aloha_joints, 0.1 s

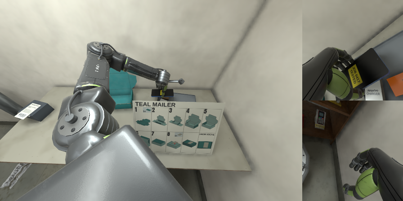R joints 7 61 -105 91 -64 -49 139, 115 -328 601, 0 0 -100, 98 19 0, 42, tips 15 18 124, 21 75 125, 4 75 125, -13 76 122, -27 78 109. L joints 100 65 -124 107 46 -68 101, 486 402 926, 0 1 -100, -73 -68 0, 68, tips 15 -6 124, 21 -89 125, 3 -89 125, -13 -84 121, -28 -84 109. Torso joints 471. Base. Head 49 49. Camera 73 59 1438, 44 49 -75, 75 -66 0
[1.749, 1.143, -2.159, 1.876, 0.802, -1.181, 1.768, 0.71, 0.015, -0.006, 0.124, 0.021, -0.089, 0.125, 0.003, -0.089, 0.125, -0.013, -0.084, 0.121, -0.028, -0.084, 0.109, 0.130, 1.062, -1.835, 1.584, -1.119, -0.856, 2.420, 0.43, 0.015, 0.018, 0.124, 0.021, 0.075, 0.125, 0.004, 0.075, 0.125, -0.013, 0.076, 0.122, -0.027, 0.078, 0.109, 0.471, 0.000, 0.000, 0.000, 0.848, 0.850]

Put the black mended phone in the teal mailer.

[1.772, 1.283, -2.162, 1.963, 0.767, -1.204, 1.730, 0.56, 0.016, -0.039, 0.119, 0.021, -0.068, 0.124, 0.004, -0.079, 0.124, -0.013, -0.082, 0.121, -0.028, -0.084, 0.109, 0.130, 1.062, -1.835, 1.584, -1.119, -0.856, 2.420, 0.44, 0.015, 0.018, 0.124, 0.022, 0.075, 0.125, 0.004, 0.075, 0.125, -0.013, 0.076, 0.122, -0.027, 0.078, 0.109, 0.472, 0.000, 0.000, 0.000, 0.847, 0.850]
